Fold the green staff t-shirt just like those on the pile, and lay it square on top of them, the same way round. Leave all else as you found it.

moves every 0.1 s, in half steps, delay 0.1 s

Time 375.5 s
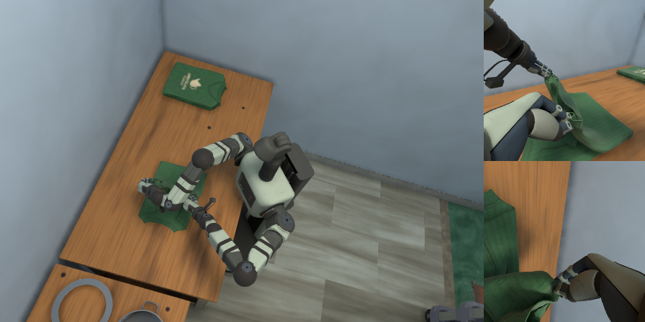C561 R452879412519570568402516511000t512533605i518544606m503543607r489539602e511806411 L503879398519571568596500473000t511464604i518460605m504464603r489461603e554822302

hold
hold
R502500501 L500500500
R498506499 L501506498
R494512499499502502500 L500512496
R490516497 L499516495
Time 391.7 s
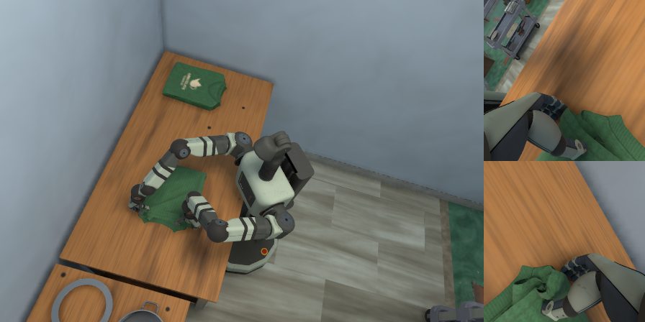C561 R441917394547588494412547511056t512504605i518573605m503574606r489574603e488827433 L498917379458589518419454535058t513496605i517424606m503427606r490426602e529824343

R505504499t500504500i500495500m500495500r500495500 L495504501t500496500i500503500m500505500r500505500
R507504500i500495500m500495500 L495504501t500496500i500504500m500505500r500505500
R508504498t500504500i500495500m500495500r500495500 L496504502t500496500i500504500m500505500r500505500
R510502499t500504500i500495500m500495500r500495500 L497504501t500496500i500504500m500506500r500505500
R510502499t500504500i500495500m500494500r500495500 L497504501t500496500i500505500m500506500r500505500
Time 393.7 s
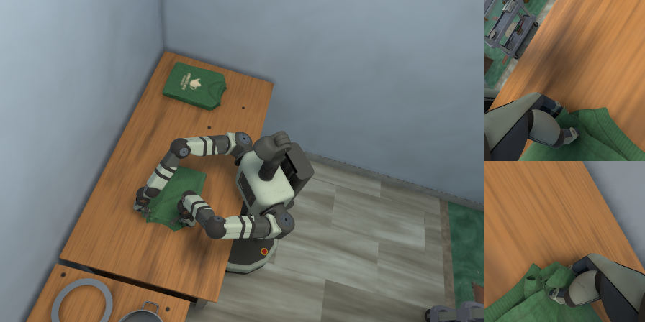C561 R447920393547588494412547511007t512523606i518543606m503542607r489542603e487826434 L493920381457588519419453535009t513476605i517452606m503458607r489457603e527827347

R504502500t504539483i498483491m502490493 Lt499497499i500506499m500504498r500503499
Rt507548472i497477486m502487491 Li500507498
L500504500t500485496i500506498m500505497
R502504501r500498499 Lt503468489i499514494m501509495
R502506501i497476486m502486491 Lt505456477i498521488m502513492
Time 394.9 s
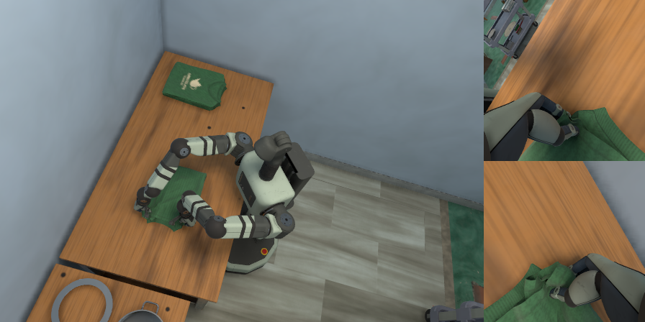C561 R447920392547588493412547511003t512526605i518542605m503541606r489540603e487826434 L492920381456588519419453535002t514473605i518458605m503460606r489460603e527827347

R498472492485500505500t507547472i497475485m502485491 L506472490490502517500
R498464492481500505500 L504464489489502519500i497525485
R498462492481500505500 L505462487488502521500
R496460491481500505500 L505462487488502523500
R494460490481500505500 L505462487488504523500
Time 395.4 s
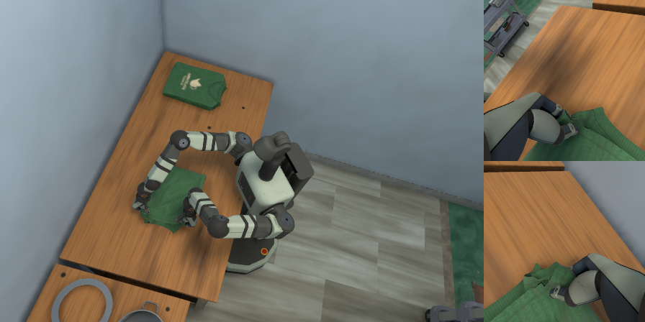C561 R446913390543588481411545505003t513526605i518541605m503541606r489540603e487821443 L493913378444582511428444541001t515472605i518458605m503460606r489461602e529820346

R494462490479500504500 L504464486487504522500
R496464491481500505500 L503466488488504521500
R498468492484500504500 L503470490489506519500
R500474493486500503500 L503474490491506515500
R499480495489500503500 L504482493494504510500
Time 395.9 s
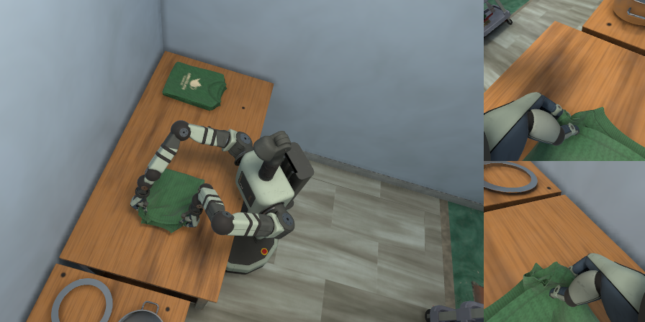C561 R444904388540585466409541498003t513526605i518541605m503541607r489540603e487818452 L492904375429570506441436550001t515472605i518458605m503460606r489461602e533812347

L503490495
hold
hold
hold
hold
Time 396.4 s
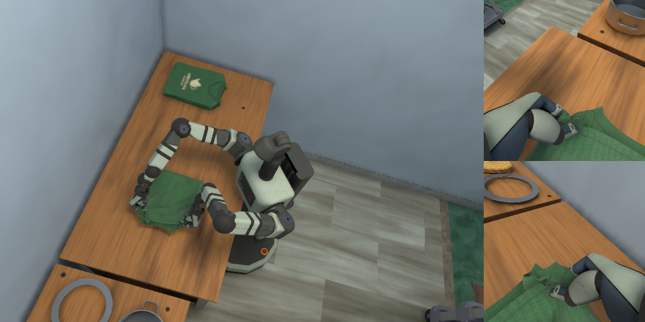C561 R443901387539584462409540496003t513526605i518541605m503541607r489540603e487818455 L492901374426567505445435553001t515472605i518458605m503460606r489461602e534811347

hold
R505498496
hold
hold
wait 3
R501486498496500500500 L504488498498502508500
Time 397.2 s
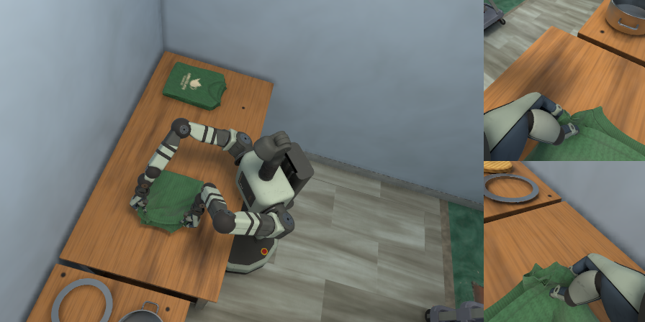C561 R444902386539584462409540496003t513526605i518542605m503541607r489540603e487818455 L493901374426567505445435553001t515472605i518458605m503460606r489461602e533811347

R499474495490500501500 L506478494495504516500
R499468495486500503500 L505472491491504518500
R500466493484498504500 L504470489490506517500
R499464490481498505500 L501466487489508519500
R498462487480500507500 L501462487488510521500e518470517
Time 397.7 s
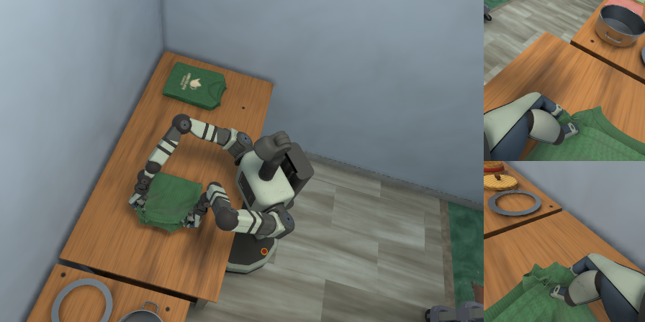C561 R443895385537580453408538491002t513526605i518542605m503541607r489540603e488817460 L493895372418557504456433559000t515472605i518458605m503460606r489461602e535807349

R498462487478500506500 L501460487487510522500e523464528
R498460487479500504500m502484490 L502460485485510521500e522468525
R497460489479500504500 L502462485486512520500e518476517
R498462487479500504500 L502464485486512520500
R498464487481500505500 L502466485487512518500
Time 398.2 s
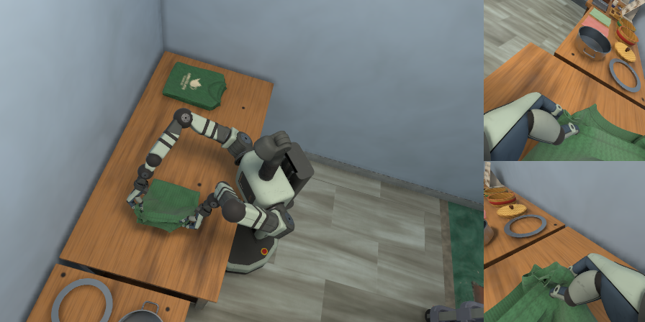C561 R441884382534571439406531484002t513526605i518542605m503541607r489540603e489817468 L492885369409541507475434571000t515472605i518458605m503460606r489461602e541799354

R499466490483500506500 L501468487488512516500e519480516
R500470493485500505500 L502470489489510514500e523478520
R501476494486498503500 L502476492491508511500e518482520
L503486495496504507500e508490510
R502494497497500501500
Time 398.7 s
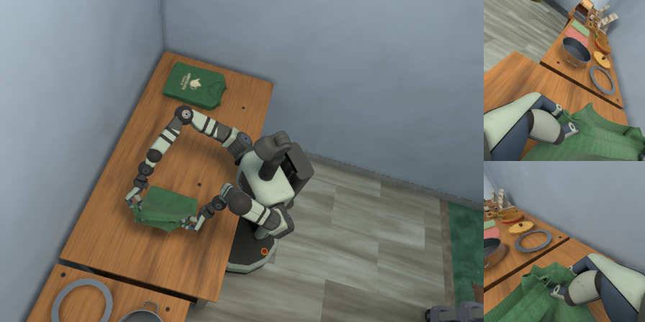C561 R441877379532563429405525479002t514526605i518542605m503541607r489540603e490819473 L492877366405531511490439579000t515472605i518458605m503460606r489461602e546793359

hold
hold
hold
hold
hold
R503496499 L503496499
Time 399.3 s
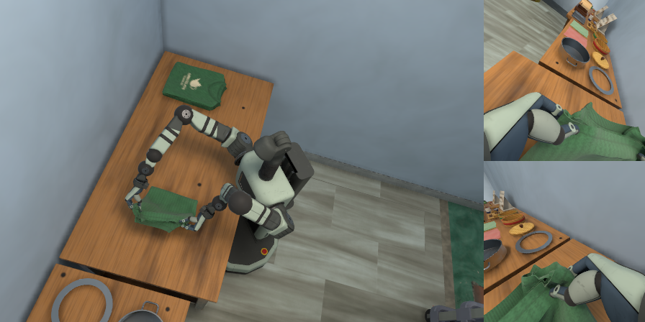C561 R441877379532563429405525480002t514526605i518542605m503541607r489540603e490819473 L492877366405530512490439579000t515472605i518458605m503460606r489461602e546793360

R503488499e498494499 L503488499e500490496
R503474499e497480498 L503474499e499476497
R503460499e497466498 L504460498e499462497
R503450499e499458497 L505450499e501454494
R503444499e499454497 L504446500e505452491
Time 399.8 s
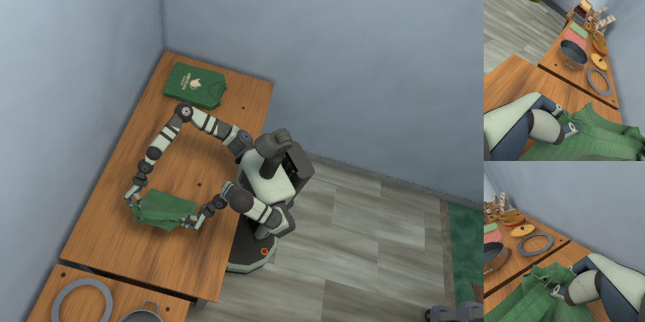C561 R441871379532563429405525480002t514526605i518542605m503541607r489540603e490815474 L491871366405530512490439579000t515472605i518458605m503460606r489461602e547788360

R503448499e499456497 L503450499e504456493
R503458499e498460496 L503460499e498460496
R503462499e498462496 L503462499e497462498
R503458499e498462496 L503460499e499460497
R503458499e498462496 L504458498e499460497
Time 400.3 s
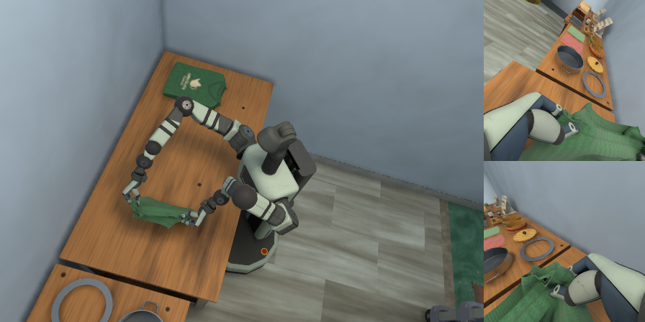C561 R440859379532563429405525480002t514526605i518542605m503541607r489540603e490803474 L491859366405530512490439579000t515472605i518458605m503460606r489461602e547776359

R504458500e498462496 L505458499e497462498
R504456500e498460496 L504458498e498460496
R503456499e498460496 L503460499e497460498
R503456499e498460496 L503456499e498460496
R503458499e498460496 L504458500e497460498
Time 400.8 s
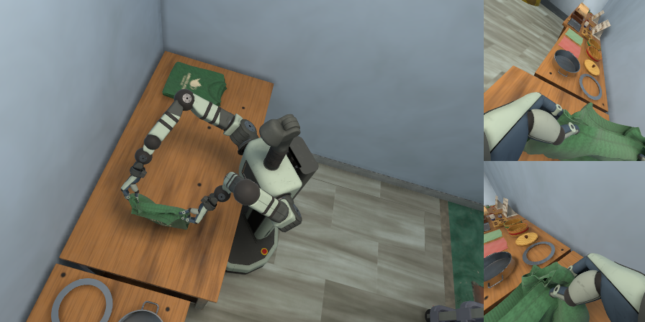C561 R441848379532563429405525480002t514526605i518542605m503541607r489540603e490792474 L491848366405530512490439579000t515472605i518458605m503460606r489461602e547765359

R504460498e498462496 L504460500e497462498
R504466498e496466495 L503468499e492466502
R503478499e496476495 L503480499e492478502
L504492498e493492500
hold
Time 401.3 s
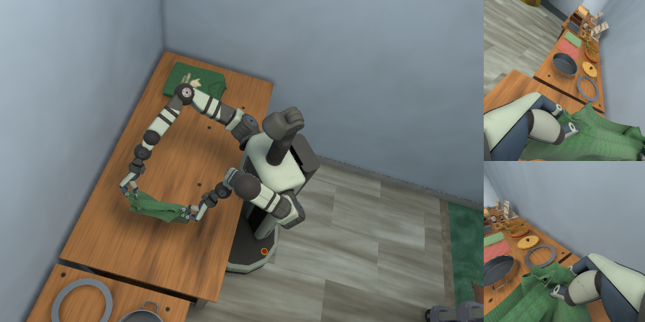C561 R440840379532563429405525480002t514526605i518542605m503541607r489540603e490782474 L491841366405530512490439579000t515472605i518458605m503460606r489461602e546756360

hold
hold
R505496499 L504496500
hold
hold
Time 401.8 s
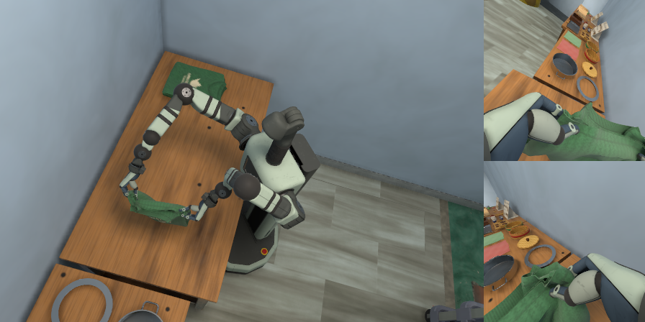C561 R441840379532563429405525480002t514526605i518542605m503541607r489540603e490782473 L491840366405530512490439579000t515472605i518458605m503460606r489461602e546756360

hold
hold
hold
hold
hold
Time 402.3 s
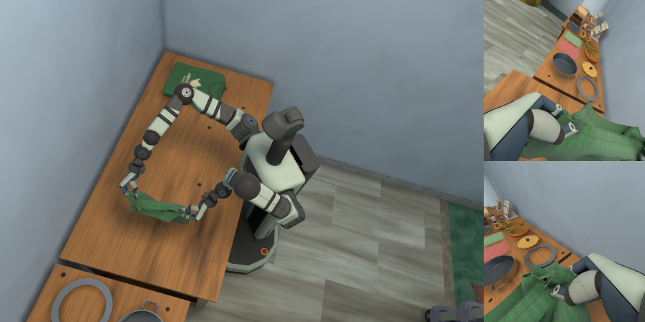C561 R440840379532563429405525480002t514526605i518542605m503541607r489540603e490782473 L491840366405530512490439579000t515472605i518458605m503460606r489461602e546756360

hold
hold
hold
hold
R500496507497504501500 L497496493496504500500
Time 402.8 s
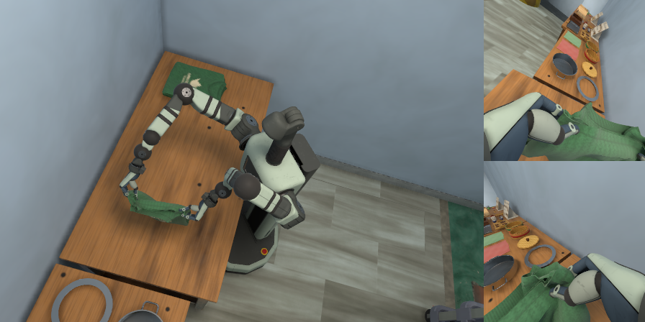C561 R441840379532563429405525480002t514526605i518542605m503541607r489540603e490782473 L491840366405530512490439579000t515472605i518458605m503460606r489461602e546756360

R498494515493508503500 L491492488492510502500
R494492518490510506500 L487490487489512503500
R494490515488510505500 L485490491488512505500
R491490515486512503500 L482488491487512506500
R490490517485514505500 L480488490485514505500
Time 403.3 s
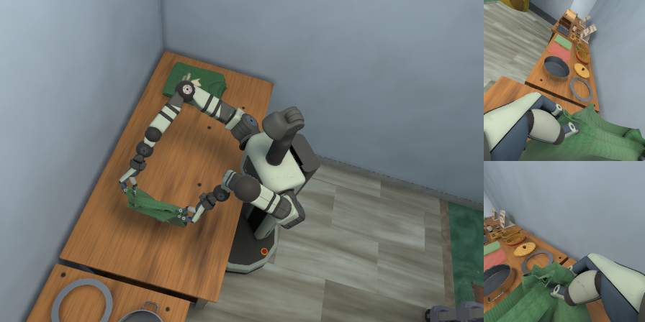C561 R438838383524558422403520485002t514527605i518542606m503541607r489540603e491784479 L487839364406529517499446584000t516472605i518458605m503460606r489461602e546756358

R490490517484516507500 L478488489485516505500
R490488517484516507500 L477488488484516507500
R490486517483518509500 L475488487483516509500
R489486519485518510500 L472488488483518509500m502514491
R490488520485518510500 L472486488485518510500
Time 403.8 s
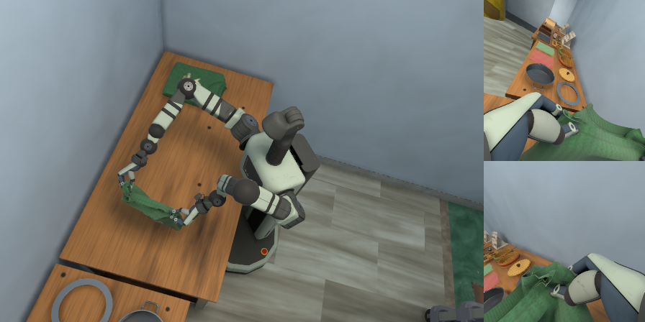C561 R434835387508547412401513498002t514527605i518542606m503541607r489540603e492788486 L480836362407527526514460590000t516472605i518458605m503461606r489461602e545757356

R490488520484518511500 L472486488484518511500
R490488520484518511500 L471488490484518511500
R490488517484518511500 L471488490487518511500
R491488515486516512500 L471488490487518511500
R494488515486516512500 L474488489486516512500
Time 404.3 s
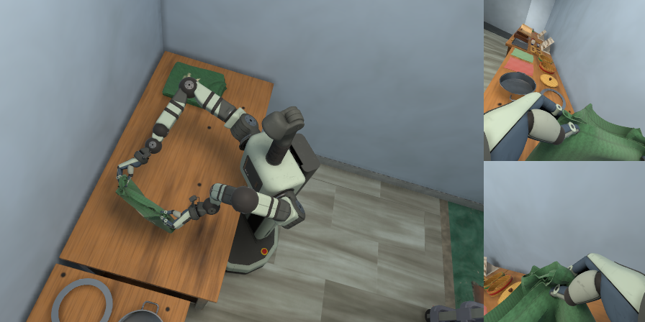C561 R430832393490534406401504512002t514527605i518543606m503541607r489540603e494793491 L471832360410523538532475591000t516472605i518458605m503461606r489461602e544758349

R494488515487516511500 L476488490487516511500
R494490515487516511500 L476490493489516510500
R495490513489514510500 L476490493491514511500
R497492510491512511500 L478490494491512511500
R498492508492510509500 L482490494490510508500
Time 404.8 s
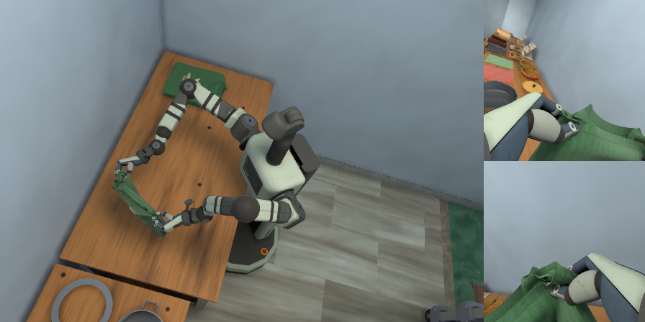C561 R427829396474521406403497526002t514528605i518543606m503542607r489540603e494797493 L463830358414518548546488588000t516472605i518458605m503461606r489461602e545759342

R498492508493510508500 L486492496493510508500
L494494499
L501496498499502502500
hold
hold
hold
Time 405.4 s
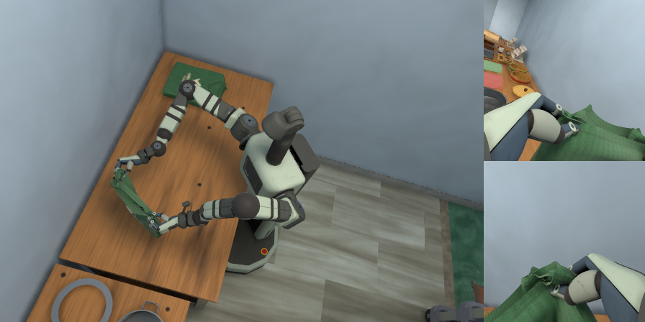C561 R425828398468516407405494531002t514528605i518543606m503542607r489540603e494799493 L460828357416517552551494586000t517472605i518458605m503462605r489462602e545758344

hold
hold
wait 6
B500498497
B501494489
B501488478
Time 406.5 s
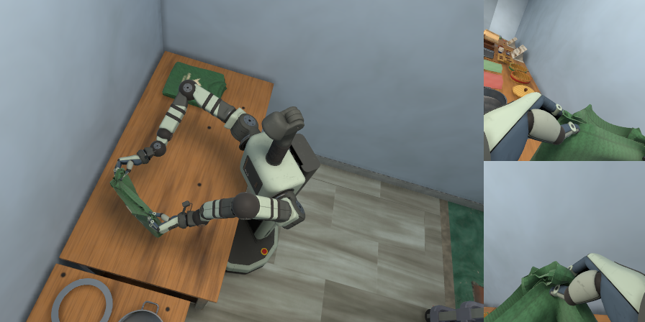C561 R425828398468517407405493531002t514528605i518543606m503542607r489540603e494799494 L460829358416517552552494585000t517471605i518458605m503462605r489462602e545758344

B501482467
B501476457
R501498510 B501471449
B501467441
B501464433
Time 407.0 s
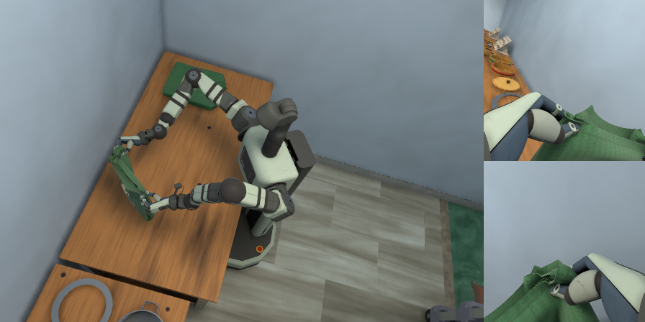C561 R421828429456517412410493543002t514528605i518543606m503542607r489540603e501799515 L450829384424517562562494578000t517471605i518458605m503462605r489461602e532758360

B501461427
B501458424
B501456420
B501455418
B501455418
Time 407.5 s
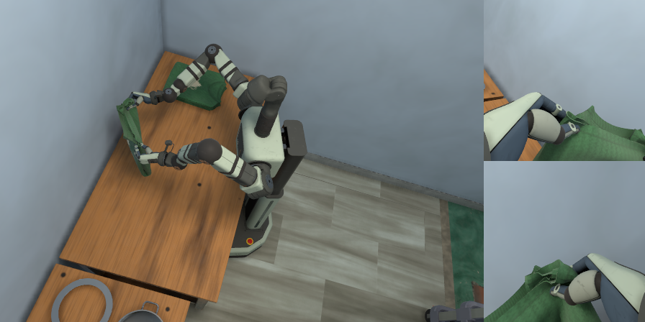C561 R424828494435517426425493565002t514528605i518544606m503542607r489540603e524799556 L440829443443517580581494559000t517472605i518458605m503462605r489462602e513758398

B501455420
B501456421
B501459425
B501463431
B501466438
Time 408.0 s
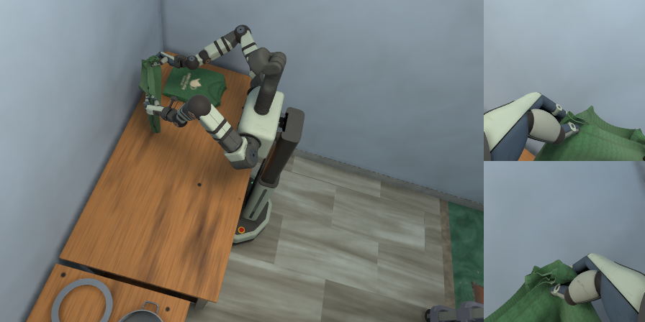C561 R447828562416516448447494584002t514528605i518544606m503542607r489540603e560799591 L448829508468517593594494533000t517472605i518458605m503462605r489462602e504758443

B501470446
B501475454
B501480463
B501485474
L500498493 B501491484
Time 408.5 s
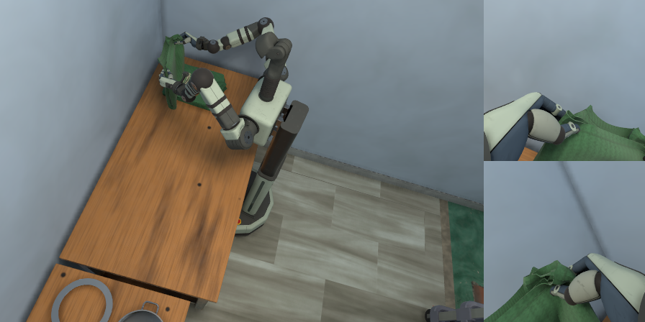C561 R472828601408516465464494593002t514529605i518544606m503542607r489540603e589799608 L463828548487517598599494515000t517472605i518458605m504462605r489462602e506758473

hold
hold
hold
hold
hold
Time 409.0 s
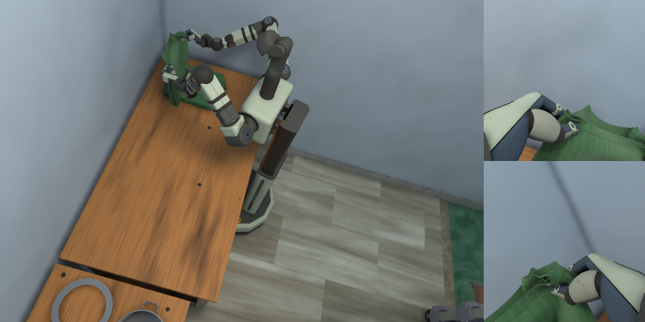C561 R476828605407517467466493594002t514529605i518544606m503542607r489540603e593799610 L465828552489517598599494512000t517472605i518458605m504462605r489462602e507758478

R504498500
hold
hold
L500498493
R500498496
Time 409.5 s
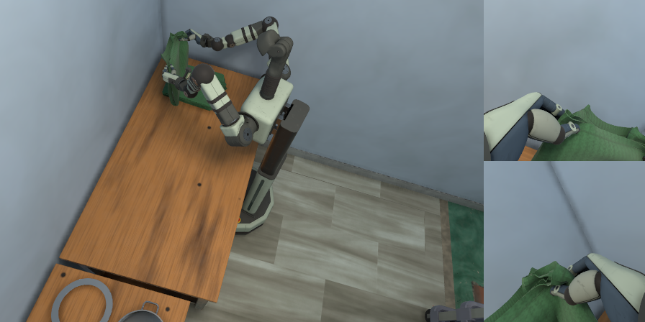C561 R476828605407516468466494594002t514529605i518544606m503542607r489540603e593799610 L466828553489517598599494512000t517471605i518458605m504462605r489462602e507758478

hold
hold
hold
hold
hold
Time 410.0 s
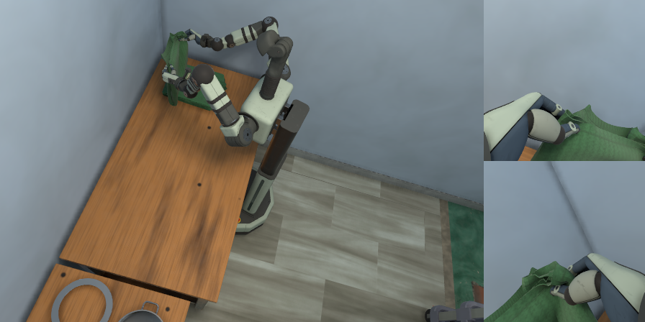C561 R476828605407516468466494594002t514529605i518544606m503542607r489540603e593799610 L465828553489517598599494512000t517471605i518458605m504462605r489462602e507758478

hold
hold
hold
hold
hold
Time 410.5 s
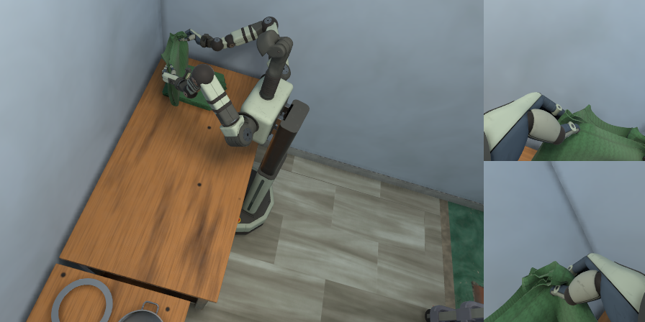C561 R476828605407516468466493594002t514529605i518544606m503542607r489540603e593799610 L465828553489517598599494512000t517471605i518458605m504462605r489462602e507758478

hold
hold
hold
hold
hold
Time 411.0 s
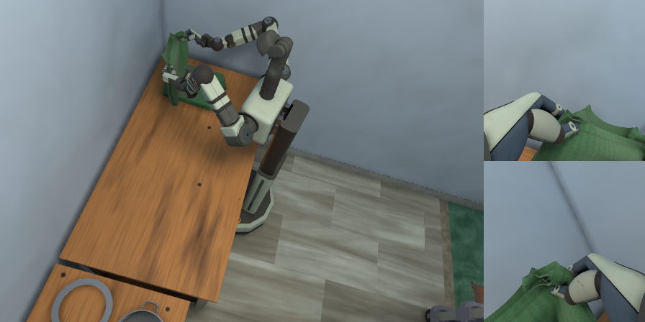C561 R476828605407516468466493594002t514529605i518544606m503542607r489540603e593799610 L465828553489517598599494512000t517471605i518458605m504462605r489462602e507758478

hold
R497496505 L496498507
R493496516 L490498517
R487496525500502500500 L486498524500502500500
R485498529 L484498528
R484498530500502500500 L482496531500502500500
R485498533500504500500 L480498534500502500500
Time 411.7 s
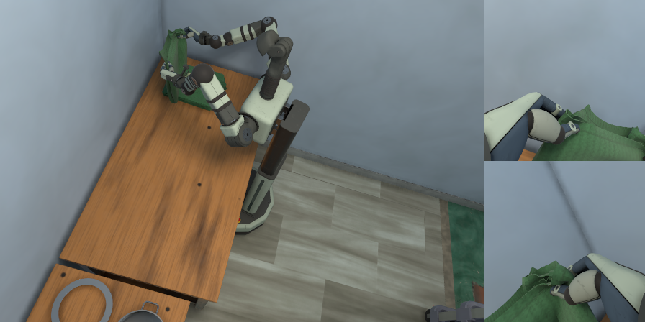C561 R473828611407516468467494594002t514529605i518544606m503542607r489540603e591799610 L462828558490517598599494511000t517471605i518458605m504462605r489462602e507760480

R483498536 L477498535
R482498538502504501500 L478500538500502500500
R482502538 L476502540502504501500
R481504540500504500500 L476506540
R480506537 L478508538500502500500
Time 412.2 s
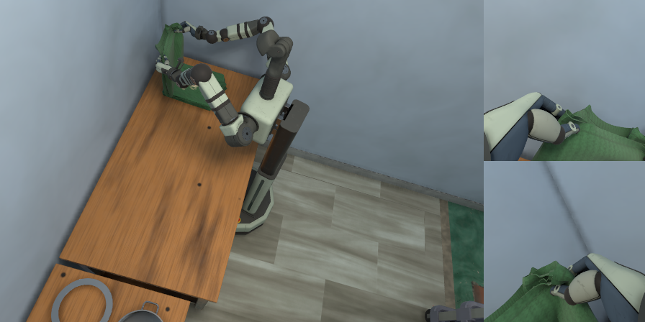C561 R468829621406516470469493595002t514529605i518544606m503542607r489540603e587799609 L456829569492517598599494509000t517471605i518458605m504462605r489462602e505765485

R483510536500504500500 L476510537500502500500
R483512536 L479512536e477544514
R484514535502504501500 L480514534500502500500
R484516530 L479516532500502500500
R485518529500504500500 L482518531500504500500
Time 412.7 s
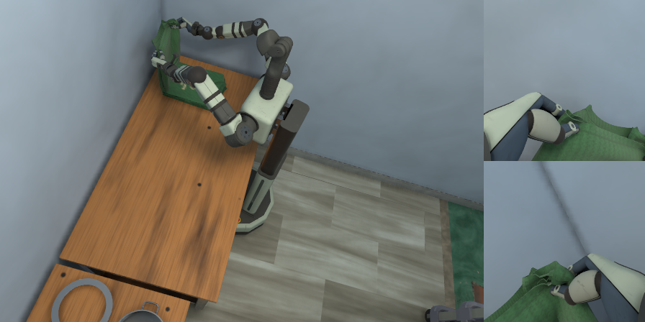C561 R463832632405516473471493596002t514529605i518544606m503542607r489540603e580802608 L450832580494517598600494507000t517471605i518458605m504462605r489462602e501775489

R488516528 L484518528e483550513
R490516524 L486516524e480550507
R490514520500502500500 L487514518502502501500
R492510514 L489510514
R498504508 L496506507
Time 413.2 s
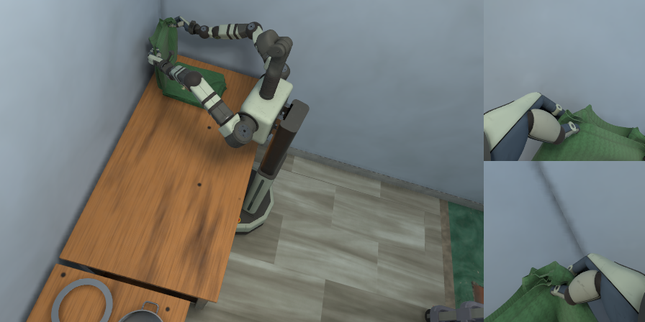C561 R459837640405516474473494596002t514529605i518544606m503542607r489540603e573807606 L445837588496517599600494505000t517471605i518458605m504462605r489462602e498785492

L500500500500500500500
hold
L503496495
L503498495
hold
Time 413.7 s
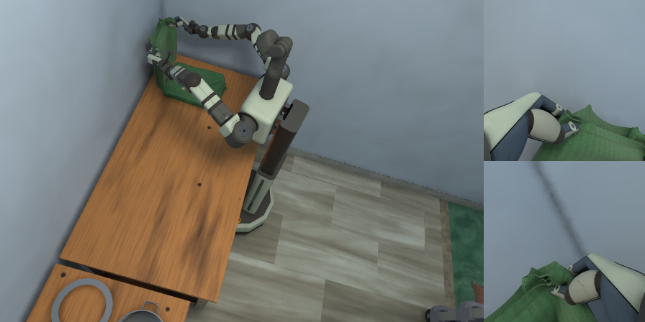C561 R459838641405516474473494596002t514529605i518544606m503542607r489540603e572808605 L444838590496517599600494504000t517471605i518458605m504462605r489462602e498788493

hold
hold
hold
hold
hold
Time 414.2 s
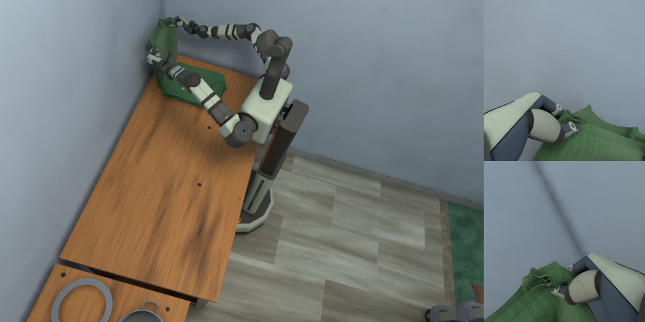C561 R459838641405516474473494596002t514529605i518544606m503542608r489540603e572808605 L444838590496517599600494505000t517471605i518458605m504462605r489462602e498788493

hold
hold
hold
hold
hold
R508504491 L506504490
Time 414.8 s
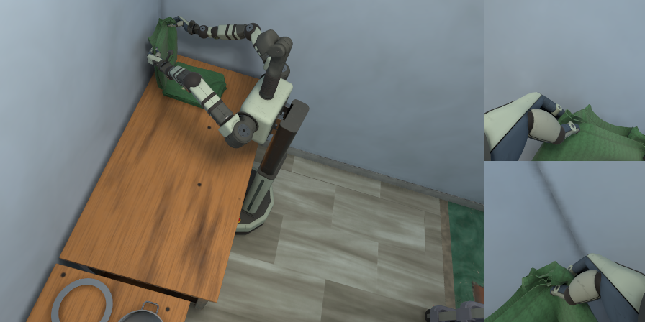C561 R459838641405516474473494596002t514529605i518544606m503542608r489540603e572808605 L444838590496517599600494505000t517471605i518458605m504462605r489462602e498788493

R513512487 L511512486
R516518484 L516516484
R519518483 L519518483
R525518485 L524518484
R530516485 L530518485
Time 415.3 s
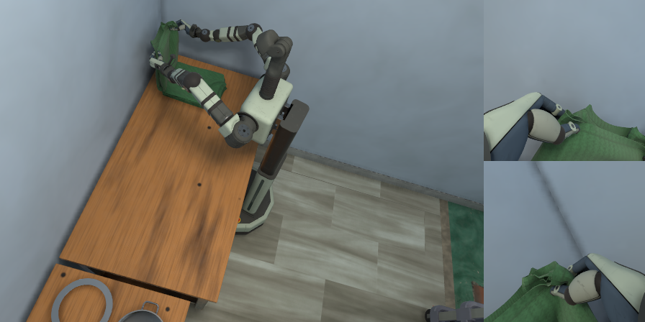C561 R462842639405516475473494596002t514529605i518544606m503542608r489540603e574809606 L448842587496516599600495505000t517471605i518458605m504462605r489462602e498787493

R535518488 L536518486
R538518488 L538518488
R539518489 L538520488
R539520489 L539522489
R539522489 L540524487e490516497
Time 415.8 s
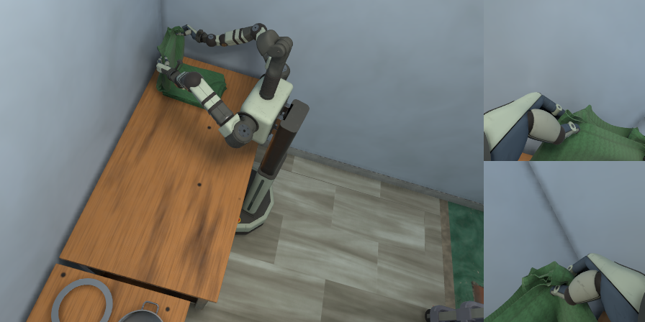C561 R471848636405516475473493596002t514529605i518544606m503542608r489540603e581810608 L457848584496516599600494505000t517471605i518458605m504462605r489462602e498787493

R539524486 L539526486e487520495
R539526486 L537526485
R537526485 L538526488
R536526486 L538528488
R536526486 L536528486
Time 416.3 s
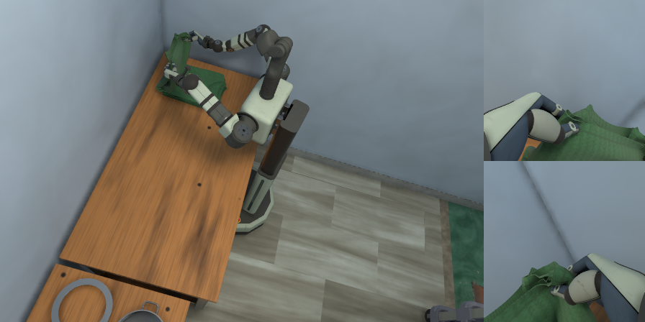C561 R481855634405516475473493596002t514529605i518544606m503542608r489540603e587812610 L466855582496516599600494505000t517471605i518458605m504462605r489462602e497790493

R533526487 L533526487
R533524487 L533526487
R532522489 L530524488
R529522490 L529522490
R527520490 L529520490
